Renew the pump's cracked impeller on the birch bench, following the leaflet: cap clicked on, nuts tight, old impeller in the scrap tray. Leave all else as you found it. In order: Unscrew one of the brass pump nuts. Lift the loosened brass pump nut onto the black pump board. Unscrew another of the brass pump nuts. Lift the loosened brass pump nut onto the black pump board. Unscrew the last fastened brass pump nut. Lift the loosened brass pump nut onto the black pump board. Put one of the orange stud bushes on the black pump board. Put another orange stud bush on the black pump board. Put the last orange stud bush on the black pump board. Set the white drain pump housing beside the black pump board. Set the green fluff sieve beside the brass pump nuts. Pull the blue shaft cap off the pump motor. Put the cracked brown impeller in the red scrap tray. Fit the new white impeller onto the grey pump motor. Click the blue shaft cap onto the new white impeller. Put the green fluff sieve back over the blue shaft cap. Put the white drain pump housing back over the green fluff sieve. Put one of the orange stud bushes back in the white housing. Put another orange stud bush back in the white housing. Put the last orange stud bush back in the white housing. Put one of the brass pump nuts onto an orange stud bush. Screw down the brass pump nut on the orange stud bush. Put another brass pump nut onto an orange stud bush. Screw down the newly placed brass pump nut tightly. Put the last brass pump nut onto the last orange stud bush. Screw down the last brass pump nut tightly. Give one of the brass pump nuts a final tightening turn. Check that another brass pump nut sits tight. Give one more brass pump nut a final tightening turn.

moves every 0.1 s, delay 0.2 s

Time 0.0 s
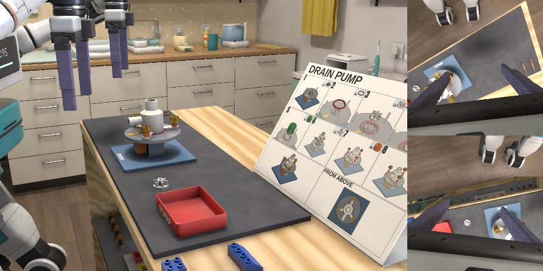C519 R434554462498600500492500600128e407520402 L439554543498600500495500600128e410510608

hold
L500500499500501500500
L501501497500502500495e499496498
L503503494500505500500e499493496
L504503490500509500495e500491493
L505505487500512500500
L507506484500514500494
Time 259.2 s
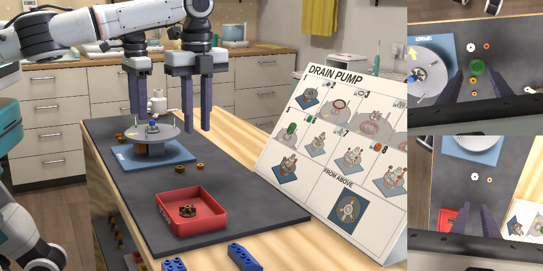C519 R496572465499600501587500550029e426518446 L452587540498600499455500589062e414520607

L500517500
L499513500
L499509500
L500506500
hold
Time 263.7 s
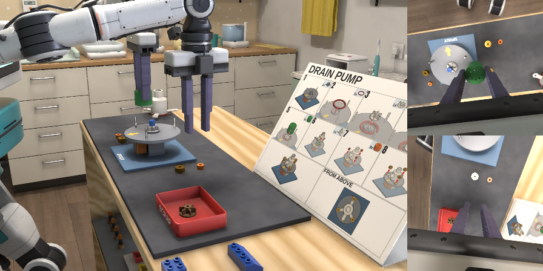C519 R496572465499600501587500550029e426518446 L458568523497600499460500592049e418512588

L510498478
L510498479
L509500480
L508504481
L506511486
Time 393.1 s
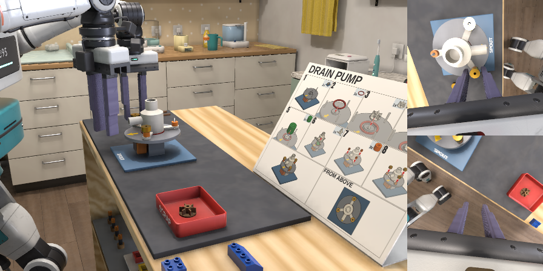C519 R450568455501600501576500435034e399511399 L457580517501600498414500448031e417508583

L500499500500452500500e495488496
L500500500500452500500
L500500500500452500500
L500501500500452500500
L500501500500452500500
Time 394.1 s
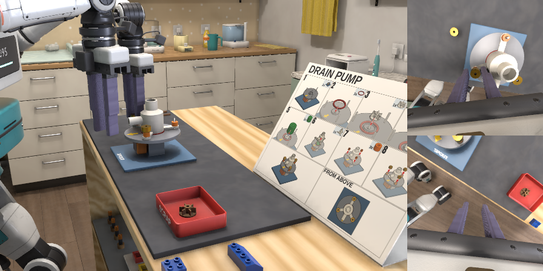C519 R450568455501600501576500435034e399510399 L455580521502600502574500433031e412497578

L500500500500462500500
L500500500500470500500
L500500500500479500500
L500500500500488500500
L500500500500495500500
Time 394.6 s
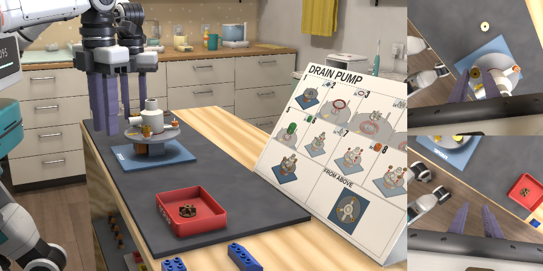C519 R450568455501600501576500435034e399511399 L453580520500600502600500504031e409492574

L500500500
L500500500500500500500
L500500500500500500469
hold
hold
hold
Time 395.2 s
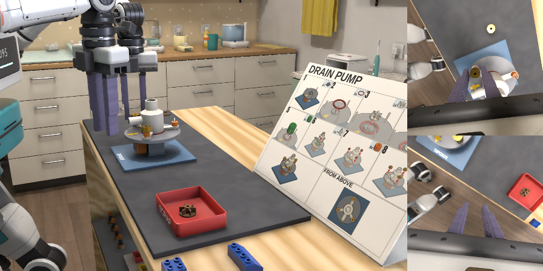C519 R450568455501600501576500435034e399511399 L453580520500600502599500515031e408492574

hold
L500500500500504500500
L500500500500510500500
L500500500500518500500
L500500500500526500500
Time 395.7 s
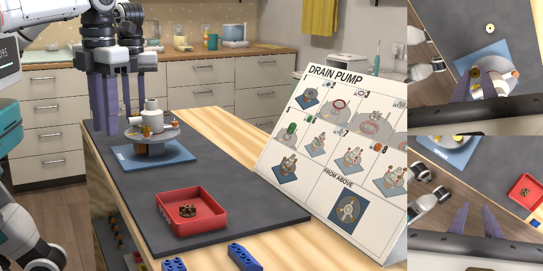C519 R450568455501600501576500435034e399511399 L453580520500600502599500511024e408492574

L500500500500535500500
L500500501500542500500
L500500501500546500500
L500500501500548500500
L500500501500548500500
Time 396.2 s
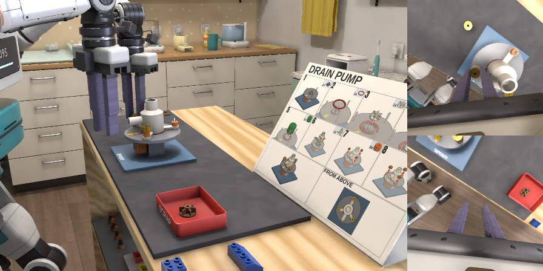C519 R450568455501600501576500435034e399511399 L455580521501600502586500450024e411496577

L500500501500548500500e504507504
L500500501500548500500
L500500501500548500500
L500500501500548500500
L500500501500548500500
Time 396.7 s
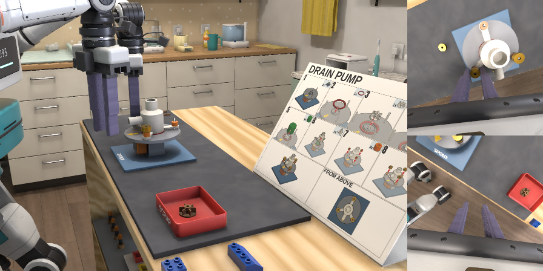C519 R450568455501600501576500435034e399511399 L457580520502600500511500401024e414501580

L500500501500548500500
L500500501500548500500
L500500501500548500500
L500500501500548500500e502506502
L500500501500548500500
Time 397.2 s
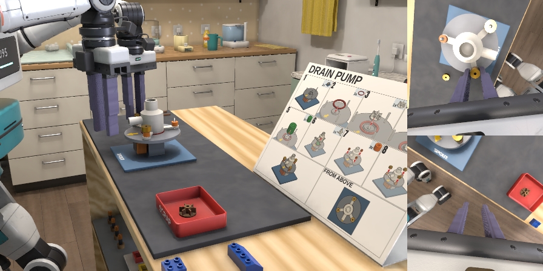C519 R450568455501600501576500435034e399511399 L457580517501600498427500431024e417507583

L500500501500548500500
L500500501500548500500
L500500501500548500500
L500500501500548500500
L500500501500548500500e502504501
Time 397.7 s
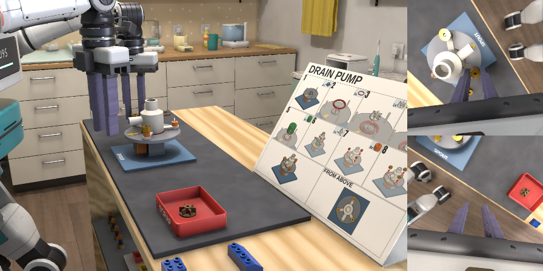C519 R450568455501600501576501435034e399511399 L456580515499600498401500517024e418511584

L500500501500548500500
L500500501500548500500
L500500501500548500500
L500500501500548500500
L500500501500548500500
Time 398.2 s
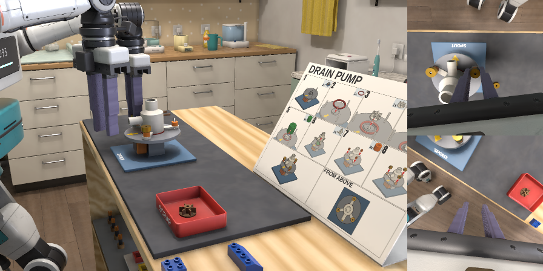C519 R450568455501600501576500435034e399511399 L453580516498600499455500589024e419515584

L500500501500545500500
L500500501500528500500
hold
L500500501500501500500
hold
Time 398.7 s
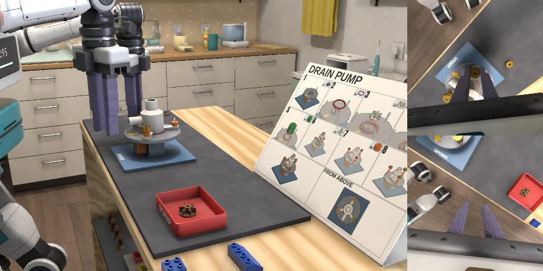C519 R450568455501600501576501435034e399511399 L452580517498600501524500597024e420518585

L500500501500503500500
L500500501500519500500
L500500501500535500500e500500500
L500500501500537500500
L500500501500531500500
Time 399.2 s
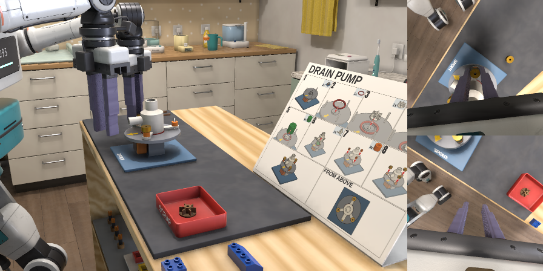C519 R450568455501600501576501435034e399511399 L452580518498600501544500590024e421519585

L499500501500521500500
L499500501500512500500
L499500501500506500500
hold
hold
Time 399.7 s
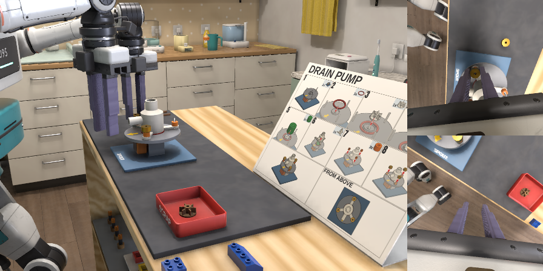C519 R450568455501600501576501435034e399511399 L452580519499600502578500563024e421520585

L499500501500499500514
L499500501500499500507
hold
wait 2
L500500500500500500500
L500500499500499500500
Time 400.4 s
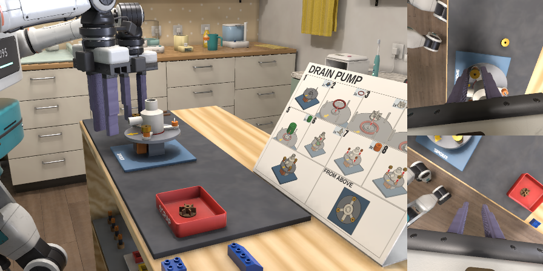C519 R450568455501600501576500435034e399511399 L452580519499600502578500563031e421520585

L500500499500496500500
L500500499500491500500
L500500499500482500500
L500500500500474500500
L500500500500465500500
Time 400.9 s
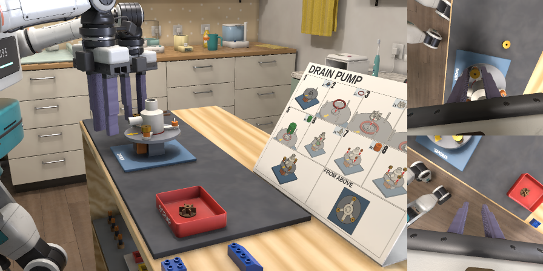C519 R450568455501600501576500435034e399511399 L452580519499600502571500571031e421519585

L500500500500457500500
L500500500500454500500
L500500500500453500500e498492499
L500500500500452500500
L501499500499452500500
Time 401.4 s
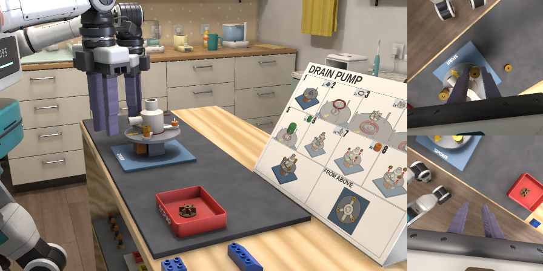C519 R450568455501600501576500435034e399511399 L452581517498600501503500600031e420518585

L500500500499452500500
L500500500500452500500
L500500500500452500500e497491498
L500500500500452500500
L500500500500452500500
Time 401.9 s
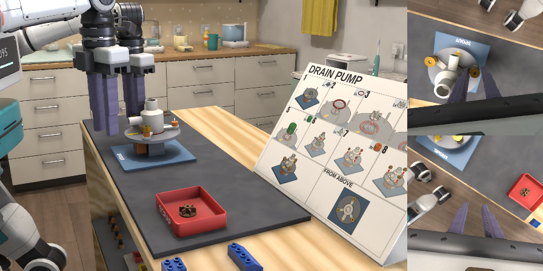C519 R450568455501600501576500435034e399511399 L454580515499600498422500562031e419514584

L500500500500452500500
L500499500500452500500
L500499500500452500500
L500500500500451500500e496490499
L500500500499451500500
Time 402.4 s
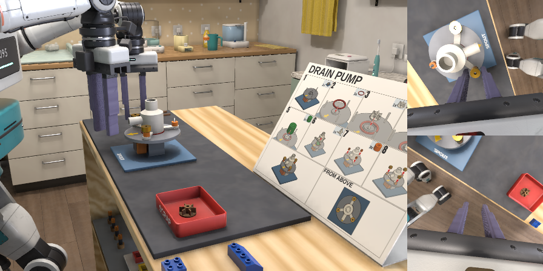C519 R450568455501600501576500435034e399511399 L457580516500600498403500474031e418510583

L499500500500452500500
L500501500500452500500
L500500500500452500500
L499500500500453500500
L499499500500452500500e494487495
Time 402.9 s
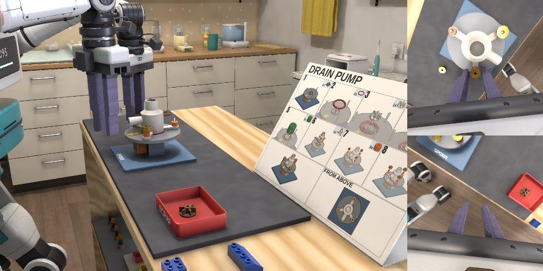C519 R450568455501600501576500435034e399511399 L457581519502600499464499407031e416505582

L500499500500452500500
L500499500501452500500
L500500500500452500500
L501500500500452500500
L501500500500452500500
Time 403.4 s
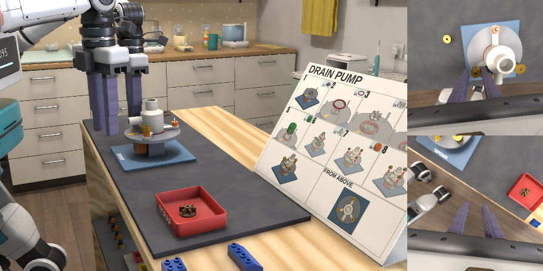C519 R450568455501600501576500435034e399511399 L456580521502600501552500415031e413500580

L500500499500453500500
L500500500500455500500
L499500500500462500500
L500500500500470500500
L500500500500479500500
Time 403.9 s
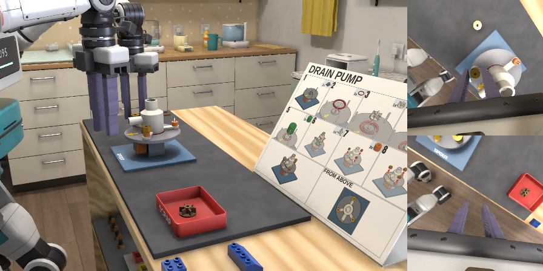C519 R450568455501600501576500435034e399511399 L454580521501600502599500487031e410495576

L501500500500488500500
L500500500500495500500
hold
hold
L500500500500500500469
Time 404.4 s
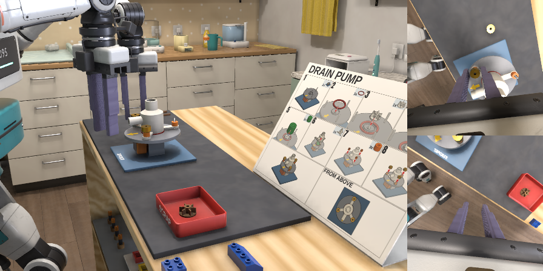C519 R450568455501600501576500435034e399511399 L453580520500600502599500515031e409492575

hold
hold
hold
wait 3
L500500500500504500500
L500500500500509500500
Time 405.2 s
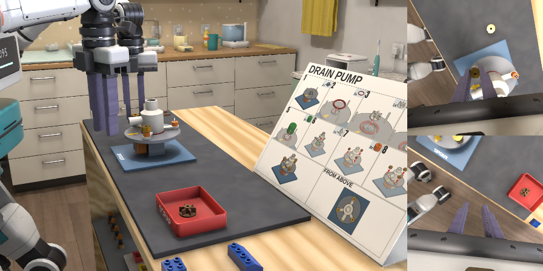C519 R450568455501600501576500435034e399511399 L453580520500600502599500515022e409492575

L500500501500518500500
L500501501500527500500
L500501500500535500500e504506503
L500501500500542500500
L500501500500546500500
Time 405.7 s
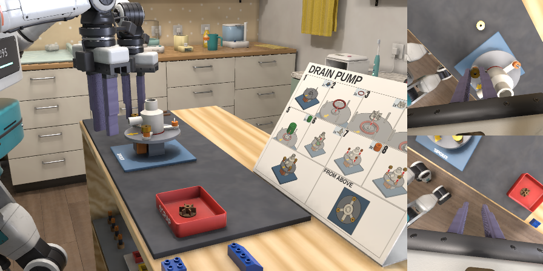C519 R450568455501600501576500435034e399511399 L454580521501600502598500481022e410494576

L500501500500548500500
L500501500500548500500
L500501501500548500500
L500501501500548500500
L500501501500548500500
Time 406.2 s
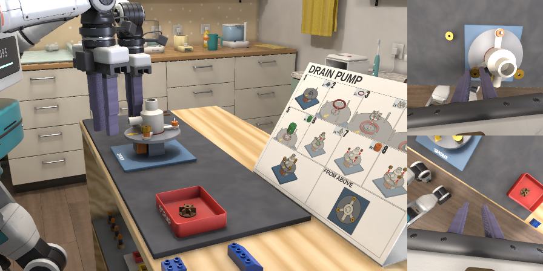C519 R450568455501600501576500435034e399511399 L456580520502600501547500412022e413499580

L500501501500548500500e504507503
L499501501500548500500
L499501501500548500500
L499501501500548500500
L500501501500548500500
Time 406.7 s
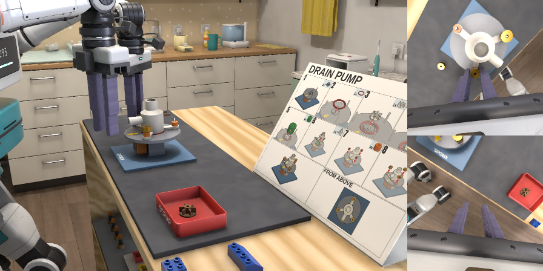C519 R450568455501600501576500435034e399511399 L457580518502600499457500410022e416504582

L500501501500548500500
L500501501500548500500
L500501501500548500500
L500501501500548500500e501505503
L500501501500548500500
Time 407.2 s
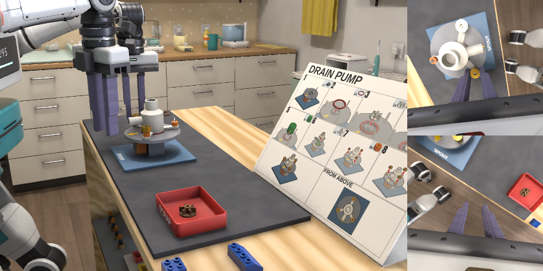C519 R450568455501600501576500435034e399511399 L457580516500600498402500480022e418510583

L500501501500549500500
L500501501500549500500
L500501501500548500500
L500501501500548500500
L500501501500548500500
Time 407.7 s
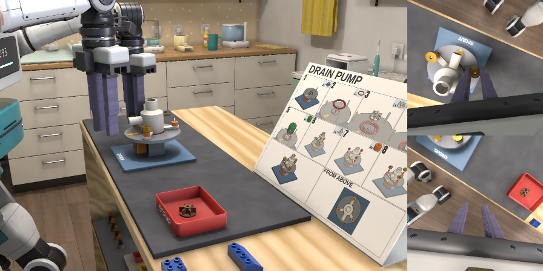C519 R450568455501600501576500435034e399511399 L454580515498600499426500567022e419514584

L500501501500548500500e501504502
L500501501500548500500
L500501501500548500500
L500501501500547500500
L500501501500543500500
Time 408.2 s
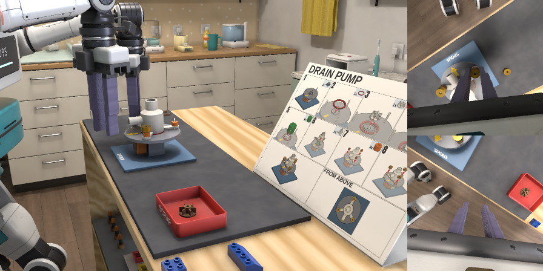C519 R450568455501600501576500435034e399510399 L452580517498600501509500600022e420517585

L500501500500526500500
L500501500500509500500
hold
hold
L500501501500512500500
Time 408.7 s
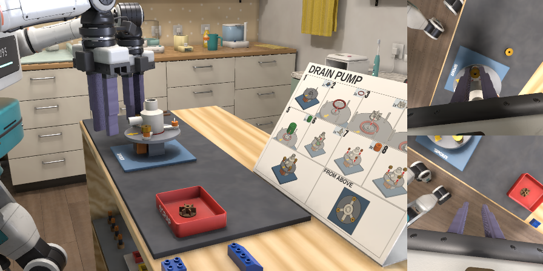C519 R450568455501600501576500435034e399510399 L452580518498600502557500583022e421519585

L500501501500523500500
L500501500500520500500
L500501500500512500500
L500501500500506500500
hold
